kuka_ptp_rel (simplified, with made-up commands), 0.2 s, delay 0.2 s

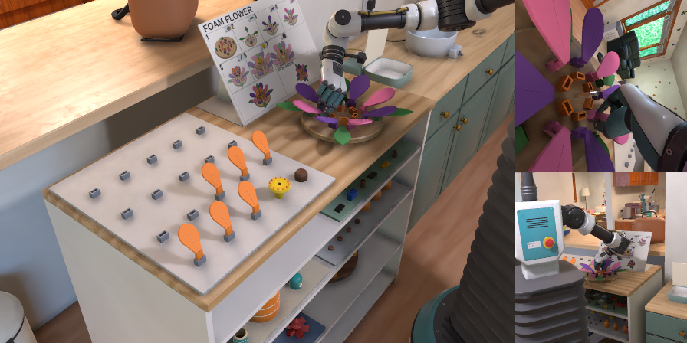R joints 9 56 73 104 -74 -120, 433 -486 47, 51 4 -86, 3 100 6, 3, tips 15 34 124, 16 60 125, 7 45 63, -10 43 56, -22 42 51. Torso joints 397. Base. Camera 1019 649 774, -26 -76 -59, -94 34 -2

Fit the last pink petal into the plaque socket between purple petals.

GRIP(7.3)
SET_thumb({thumb_x -0.5, thumb_y -7.1, thumb_z 1.4})
SET_index({index_x -1.3, index_y 7.8, index_z 1.5})
